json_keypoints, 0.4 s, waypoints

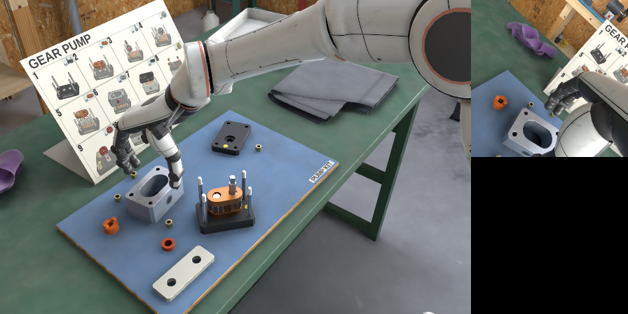R 730 -62 98, -1 0 -100, 100 10 -1, 86, tips 21 13 177, 34 120 178, 9 120 178, -14 57 94, -30 56 85. Base. Camera 199 396 708, 44 -62 -64, -82 -58 0
{"arm": {"points": [730.7, -61.3, 218.2, 677.2, -66.8, 98.5, 782.6, -56.4, 97.8], "thumb": [20.9, 12.8, 176.8], "index": [33.7, 119.9, 178.0], "middle": [8.8, 120.1, 178.1], "ring": [-14.0, 57.2, 93.7], "little": [-30.0, 55.7, 84.8]}, "base": [0.0, 0.0, 0.000]}

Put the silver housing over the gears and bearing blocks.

{"arm": {"points": [729.7, -60.0, 181.9, 677.2, -64.7, 61.8, 782.6, -54.5, 62.0], "thumb": [21.0, 12.9, 176.9], "index": [33.7, 119.6, 177.9], "middle": [8.8, 120.3, 178.1], "ring": [-14.1, 57.3, 93.9], "little": [-29.6, 55.7, 84.7]}}
